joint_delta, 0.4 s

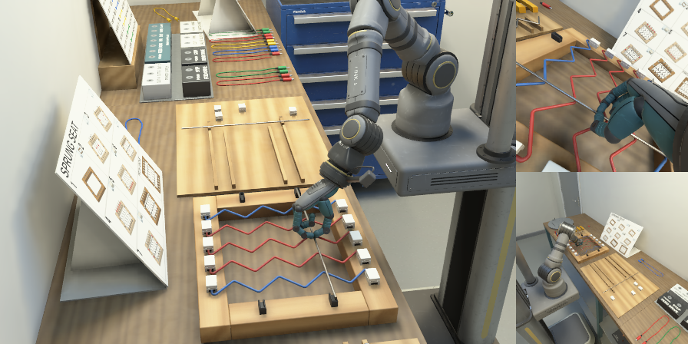R joints -18 40 41 102 -86 39 121, 416 391 44, -3 29 -96, 100 -3 -4, 0, tips 15 32 90, 16 43 92, 5 37 57. Torso joints 575. Base. Camera 621 1302 743, -10 -86 -51, -99 12 -2

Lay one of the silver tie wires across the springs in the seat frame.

R496506494499491498509501t500503499i500497498m500500500
